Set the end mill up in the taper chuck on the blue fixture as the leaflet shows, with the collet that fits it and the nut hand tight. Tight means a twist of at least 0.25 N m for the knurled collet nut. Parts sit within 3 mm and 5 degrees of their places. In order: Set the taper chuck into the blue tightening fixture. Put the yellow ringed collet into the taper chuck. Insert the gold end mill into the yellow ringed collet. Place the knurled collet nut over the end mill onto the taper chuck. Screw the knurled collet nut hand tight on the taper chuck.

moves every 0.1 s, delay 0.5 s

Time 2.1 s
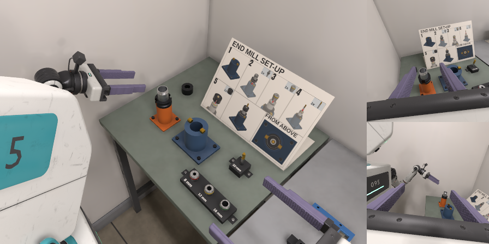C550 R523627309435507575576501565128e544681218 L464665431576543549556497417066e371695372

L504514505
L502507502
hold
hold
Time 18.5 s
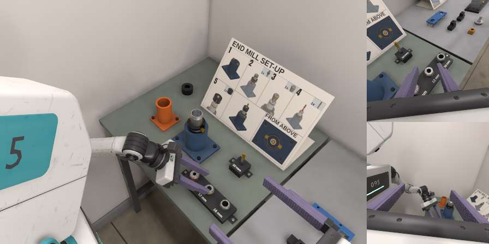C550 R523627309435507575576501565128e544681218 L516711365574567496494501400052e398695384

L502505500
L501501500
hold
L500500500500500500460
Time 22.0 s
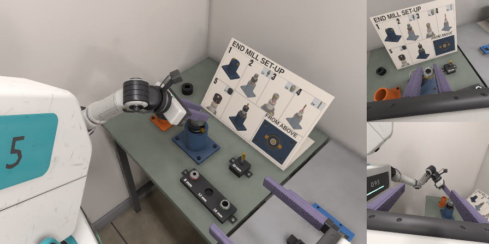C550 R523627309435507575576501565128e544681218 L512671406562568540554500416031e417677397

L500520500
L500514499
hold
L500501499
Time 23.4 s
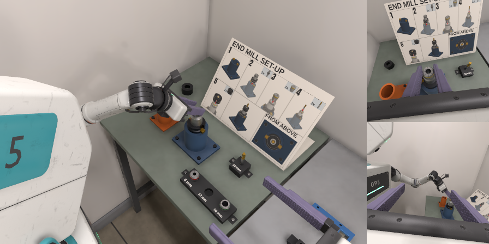C550 R523627309435507575576501565128e544681218 L510683418557568546563500422031e408677397

hold
hold
L500502500500500501515
hold
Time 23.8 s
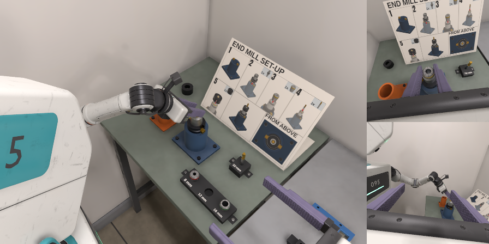C550 R523627309435507575576501565128e544681218 L510685418557568546563500422031e408678397

hold
hold
hold
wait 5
L499496499
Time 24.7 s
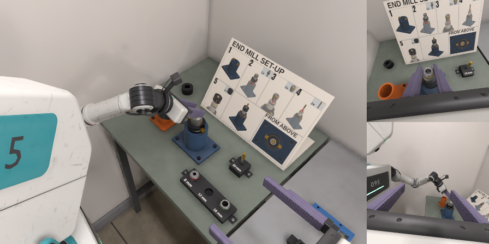C550 R523627309435507575576501565128e544681218 L510685418557567547563500422031e408678397

L497492498
L497486496
L497481494500501500500
L502484490499503500490
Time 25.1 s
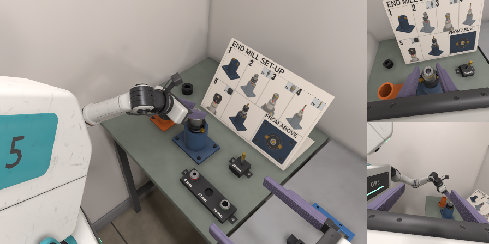C550 R523627309435507575576501565128e544681218 L510685418557568546563501422046e408678397

L510495486499505500500
L520508481499508501500
L530518477500511501500
L537524472500513500500
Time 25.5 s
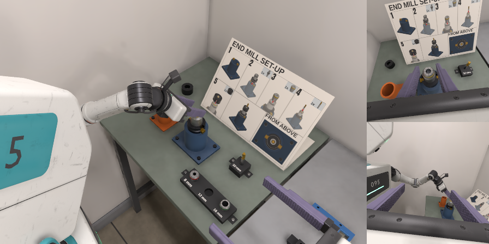C550 R523626309435507575576501565128e544681218 L509681417557568546563501422046e408677398

L540527468500514500500
L541528468500514499500
L541530470500513498500
L536531475500511498500
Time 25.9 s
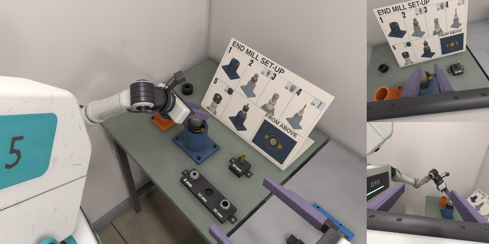C550 R523627309435507575576501565128e544681218 L515680410561569540555500416036e413676398

L528531484500508499500
L518526493500504499500
L509518499500502499500
L504511500
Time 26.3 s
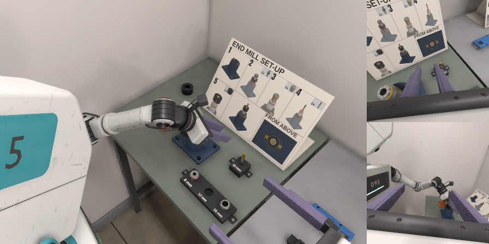C550 R523627309435507575576501565128e544681218 L533692396568569527537500407036e422682394

hold
hold
hold
L503505502
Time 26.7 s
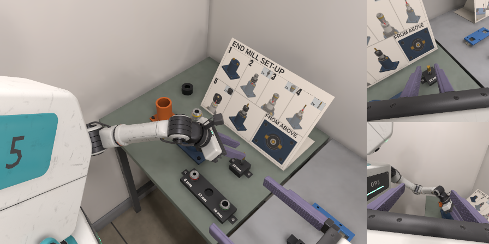C550 R523627309435507575576501565128e544681218 L543704390571568520527500404036e427687389

L506511502
L510517503
L513520504501500499500
L511518503
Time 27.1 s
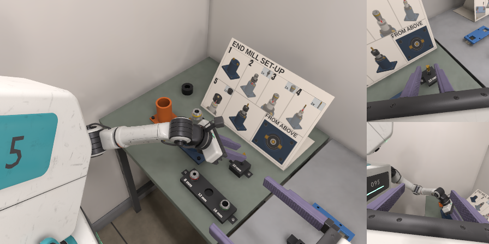C550 R523627309435507575576501565128e544681218 L544706390571567519526500404036e427688388

L507513502
L504507501
hold
hold
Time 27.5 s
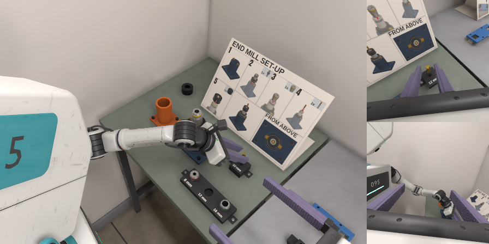C550 R523627309435507575576501565128e544681218 L548712392571567520527500404036e428689387

L499499501500500500464
hold
L500500500
hold
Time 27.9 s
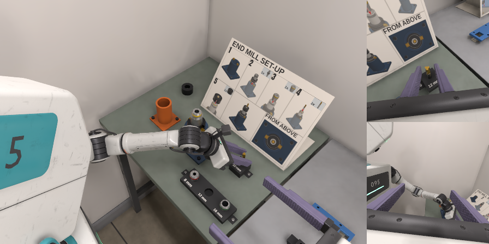C550 R523627309435507575576501565128e544681218 L551716392572567520526500404036e430691385

hold
hold
hold
hold
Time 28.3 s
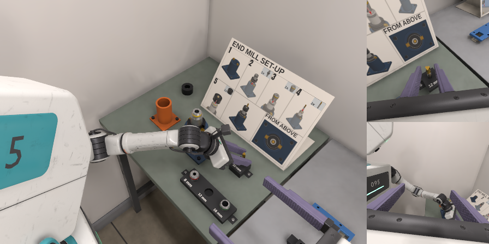C550 R523627309435507575576501565128e544681218 L550716392572567520526500404032e429691385

L500495500
L500489500
L501478500
L500470500
L497466502500499500500
L493465505500496500500
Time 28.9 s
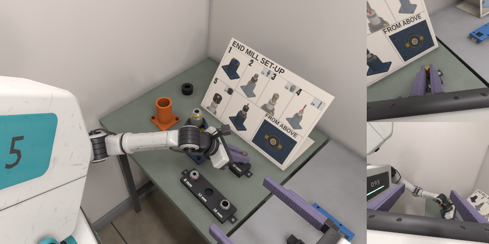C550 R523627309435507575576501565128e544681218 L550716392572567520526500404011e430691385

L485463511500492500500
L477462517500489500500
L472463520500487500500
L469463521500485500500
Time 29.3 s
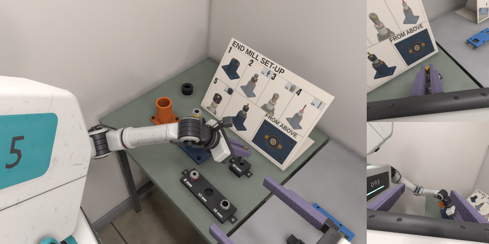C550 R523627309435507575576501566128e544681218 L550706392572567520527500404011e431688387

L468463522500484500500
L468464522500484501500e498479512
L467464523500485501500e492467518
L466467522500486500500e484462520
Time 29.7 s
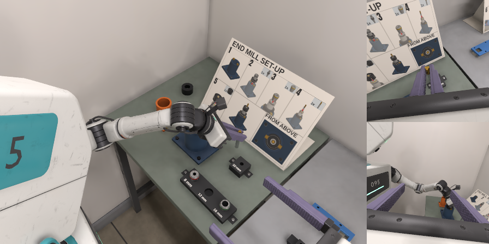C550 R523627309435507575576501566128e544681218 L542690398569566529539500408011e432682390

L466477522500488500500e479469516
L468487521500491500500e477483510
L474499518499494500500
L481509513499497501500
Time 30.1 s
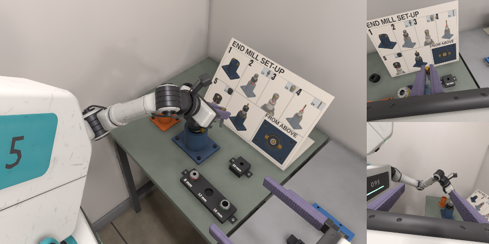C550 R523627309435507575576501566128e544681218 L528674407560567544559500419011e431675395

L490512507500498501500
L497511502
hold
L500502500
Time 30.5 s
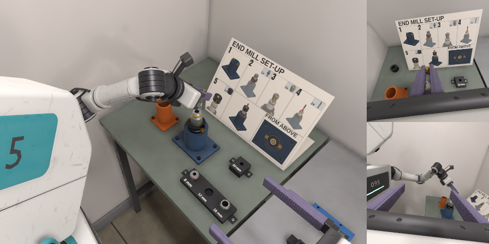C550 R523626309435507575576501566128e544681218 L514665417552566553572500430011e422663402

hold
hold
hold
L500502500
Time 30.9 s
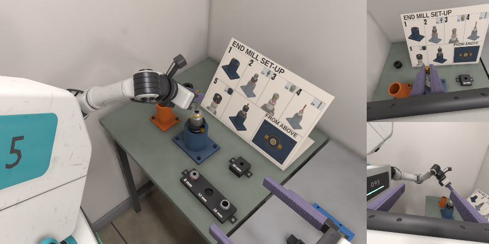C550 R523627309435507575576501566128e544681218 L510670419550567554573500432011e416664402

L501504500
L501505500501500499500
L500505500
L499505500500500500500
L500505500
L500505501
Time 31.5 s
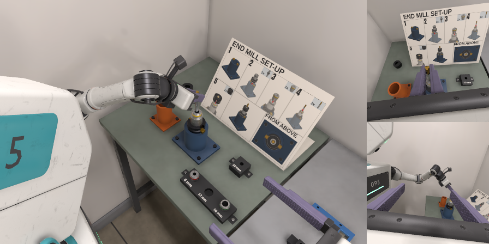C550 R523627309435507575576501565128e544681218 L510670419550567554573500432011e415665402

L500505501
L500505500
L500505500
L500505500
